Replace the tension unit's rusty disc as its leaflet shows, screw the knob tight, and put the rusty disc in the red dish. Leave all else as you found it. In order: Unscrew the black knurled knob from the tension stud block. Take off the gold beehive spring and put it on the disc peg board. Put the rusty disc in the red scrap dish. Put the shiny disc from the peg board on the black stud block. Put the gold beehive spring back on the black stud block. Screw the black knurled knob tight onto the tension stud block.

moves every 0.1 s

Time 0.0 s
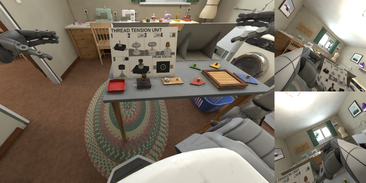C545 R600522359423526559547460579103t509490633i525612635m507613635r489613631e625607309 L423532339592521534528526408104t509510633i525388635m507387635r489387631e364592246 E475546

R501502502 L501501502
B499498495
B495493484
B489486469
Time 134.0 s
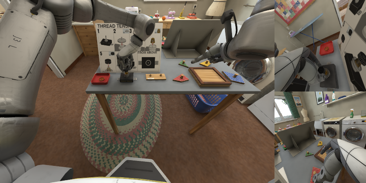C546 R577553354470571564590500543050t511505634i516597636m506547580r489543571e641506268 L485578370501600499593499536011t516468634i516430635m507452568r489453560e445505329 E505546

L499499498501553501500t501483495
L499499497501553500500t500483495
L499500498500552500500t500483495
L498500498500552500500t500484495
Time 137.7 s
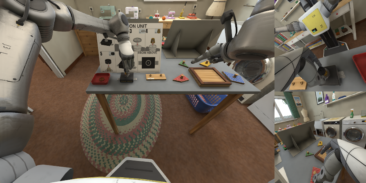C546 R577553354470571564590500543050t511505634i516597636m506547580r489543571e641506268 L485579370498600500452499588019t515474634i517424635m507453580r489457571e425512330 E505546

L499498499500469498500
L499498499500483498500
hold
hold
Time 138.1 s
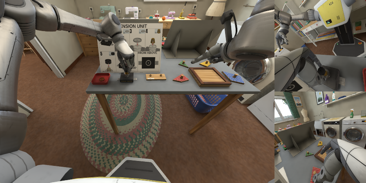C546 R577553354470571564590500543050t511505634i516597636m506547580r489543571e642506268 L485579370500600500429500570019t515474634i517424635m507453580r489457571e417510327 E505546

Lt500499500
Lt501496500i500504500
hold
L499500499500501500500
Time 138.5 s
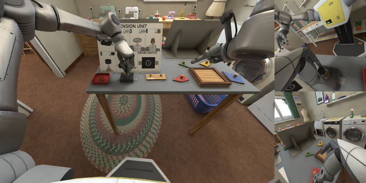C546 R577553354470571564590500543050t511505634i516597636m506547580r489543571e641506268 L485579370500600500429500570015t515471634i517427635m507453580r489457571e417510327 E505546

L499500499500502500500t500501500i500504500
L500499499500503500500t500502500
L500499499500509500500i500504500
L500500499500518500500t500495499i500504499
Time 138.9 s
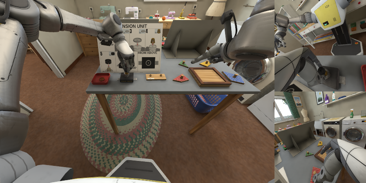C546 R577553354470571564590500543050t511505634i516597636m506547580r489543571e641506268 L485579370500600500437500578015t515473634i517430636m507453580r489457571e419511328 E505546

L499500500501533500500t501490498i501508497m500500497r500500497e532508512
L499500500501547500500t501485497i502512496m500500496
L500499499500553501500t501486497i503515496r500500497
L500499498500554502500t500487496i502515495m500500497r500500497
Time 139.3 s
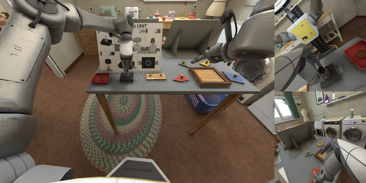C546 R577553354470571564590500543050t511505634i516597636m506547580r489543571e641506268 L485579370501600500501500600011t515469634i517430635m507453576r489457568e433514332 E505546

L500499498500555502500t501486496i502516495m500500497r500500497e540496501
L500499499500555501500t501485496m500500497r500500497
L500499499500555501500t501484496m500500497r500499497
L500499499501554501500t501485496m500500497r500499497e516480491
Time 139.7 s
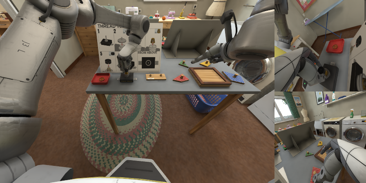C546 R577553354470571564590500543050t511505634i516597636m506547580r489543571e641506268 L485579370501600499574500567011t515469634i517431635m507453572r489456564e445510331 E505546

L500499498501554501500t501485496m500500497r500499497
L499499498501555501500t501485496m500499497
L499499498500555501500t501485496r500499498
L499499498500555500500t501485496e483478487
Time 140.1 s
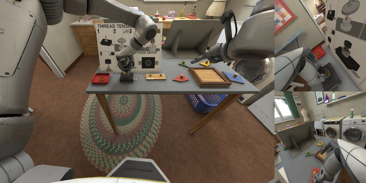C546 R577553354469571564590500543050t511505634i516597636m506547580r489543571e641506268 L485579370500600499600500491011t515469634i517431635m507452569r489455561e444500326 E505546

L500499498501555500500t501485496m500499499r499498499
L499499498501555500500t500485496
L499499498500555500500t500485496
L499499498500555499500t500485496
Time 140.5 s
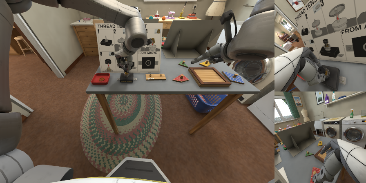C546 R577553354469571564590501543050t511505634i516597636m506547580r489543571e641506268 L485579371499600499561500421011t515468634i516431635m507451568r488453560e430493321 E505546

L499499498500555499500t500485496e448503487
L499499498500555499500t501485496
L499500498500555499500t501485496
L498500498500553498500t500486496i503516495e448526490
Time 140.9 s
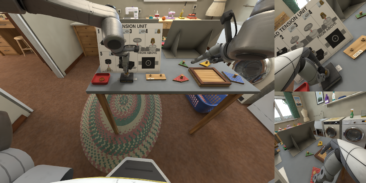C546 R577553354469571564590500543050t511505634i516597636m506547580r489543571e641506268 L485579370498600499484499401011t516468634i516430635m507451568r488453560e408497315 E505546

L498499498500544498500t500486496
L499499499500532498500t500486496
L499499499500518498500t500487496
Lt500486496i503517495
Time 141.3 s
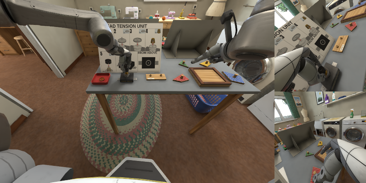C546 R577553354470571564590500543050t511505634i516597636m506547580r489543571e642506268 L485579370499600500448499415011t516468634i516430635m507451568r488453560e396505313 E505546

Lt500486496i503516495
L500500498500501499500t500486496
Lt500486496i503517495
Lt500486496
L500499499t500486496
Lt500486496
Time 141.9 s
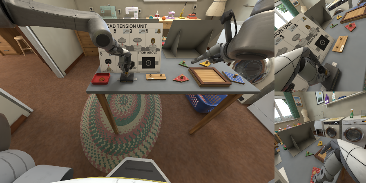C546 R577553354470571564590500543050t511505634i516597636m506547580r489543571e641506268 L485579370500600500447500415012t516468634i516430635m507451568r488453560e395506313 E505546

Lt500486496
L500500499500503500500t499486496
L500499499500507500500t499486496
L500499499500510500500t499486496
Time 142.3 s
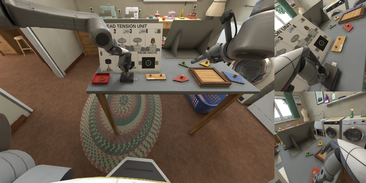C546 R577553354470571564590500543050t511505634i516597636m506547580r489543571e642506268 L485579371500600500442500419011t516468634i516430635m507451568r488453560e394507313 E505546

L500500499500512500500t499486496
L500499498500512499500t499486496
L500499498500509499500t499486496
Lt499486496
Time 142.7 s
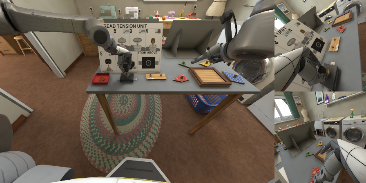C546 R577553354470571564590500543050t511505634i516597636m506547580r489543571e642506268 L485579371500600500431500428011t516468634i516430635m507451568r488453560e392512313 E505546

Lt499486496i503518495
L501500498500501500500t499486496
Lt499486496
Lt499486496
Lt499486496
Lt498486496
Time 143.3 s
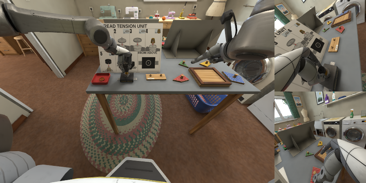C546 R577553354470571564590500543050t511505634i516597636m506547580r489543571e642506268 L485579371500600500430500428011t516468634i516430635m507451568r488453560e392512314 E505546

Lt498486496
Lt499489497i503513496
Lt500496499i501504499
Lt500501500i500499500
hold
Lt500501500i500499500
Lt500501500
L499498499t500503500i500497500
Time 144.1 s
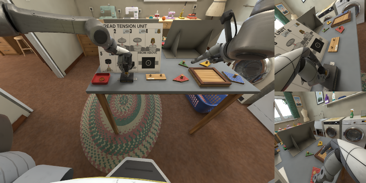C546 R577553354470571564590500543050t511505634i516597636m506547580r489543571e641506268 L485579370500600500430500428015t515470634i516428635m507451568r488453560e392512314 E505546

L499490498t499507500i500494500m500501504r500501503e501495498
L499480498t499510500i500491500m500501506r501503506e501491496
L496470495502500500500t498511500i500489500m499500506r501503507
L492464491505500499500t498511500i500489500m499500507r500502507
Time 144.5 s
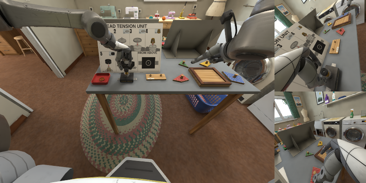C546 R577553354470571564590500543050t511505634i516597636m506547580r489543571e641506268 L484571370500600501430501428028t514480634i516418636m507452573r489456566e391509311 E505546

L485464484513500497500t498511500i500489500m499500506
L479465478522500495500t498511500i500489500m500501505r500500503
L475468474527500494500t498511500i500489500
L474471472527500495500t498510500i500490500r500500501
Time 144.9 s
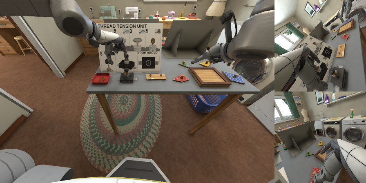C546 R577553354469571564590500543050t511505634i516597636m506547580r489543571e642506268 L476556363506595531431527432049t511493634i516404636m507453580r489457570e377505294 E505546

L477476475524500496500i500494500r500500501
L481480479521500496500
L485486484516500497500
L489490488511500498500
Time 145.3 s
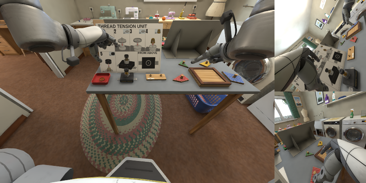C546 R577553355470571564590500543050t511505634i516597636m506547580r489543571e642506268 L468547355512580559434551445058t510500634i516398636m507453580r489457571e366508277 E505546

L494495494506500499500
L499498498
hold
hold
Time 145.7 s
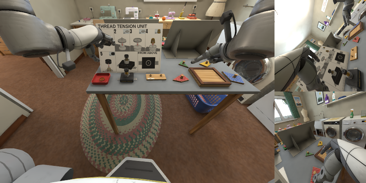C546 R577553355470571564590500543050t511505634i516597636m506547580r489543571e642506268 L467546353513576563434554448058t510500634i516398636m507453580r489457571e364509274 E505546

hold
hold
hold
hold
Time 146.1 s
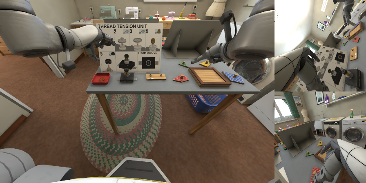C546 R577553354470571564590500543050t511505634i516597636m506547580r489543571e642506268 L467546353512576563434554448058t510500634i516398636m507453580r489457571e364509274 E505546

hold
hold
hold
hold
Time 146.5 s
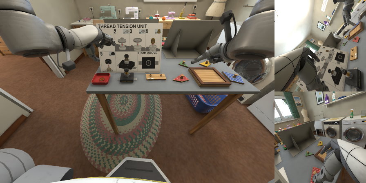C546 R577553354470571564590500543050t511505634i516597636m506547580r489543571e642506268 L467546354512576563434554448058t510500634i516398636m507453580r489457571e364509274 E505546

done
